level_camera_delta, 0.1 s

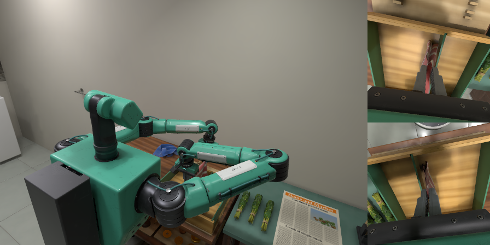R 53 714 857, 7 99 12, -86 0 50, 4. L 165 712 1051, -7 99 -12, 87 0 -50, 11. Base. Camera 912, 2 41 91, 100 -5 0

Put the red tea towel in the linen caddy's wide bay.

R492501504500500500499 L493500505500500500495 B500500500
